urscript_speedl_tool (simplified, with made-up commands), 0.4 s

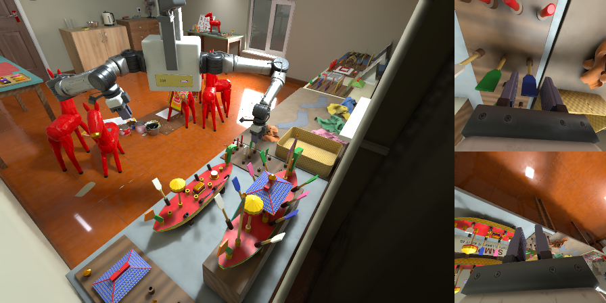R -419 472 839, 23 96 14, -20 -10 97, 20. L 200 697 1019, 0 100 0, 59 0 81, 41. Base. Camera 1552, 3 62 79, 100 -4 0

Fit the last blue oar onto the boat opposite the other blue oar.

right: speedl(in_tool([0.000, 0.000, 0.000, 0.00, 0.00, 0.00]), a=5)
right: rq_move(200)
left: speedl(in_tool([0.000, 0.000, 0.008, 0.00, 0.00, 0.00]), a=5)
left: rq_move(252)
set_base([0.000, 0.000, 0.000])
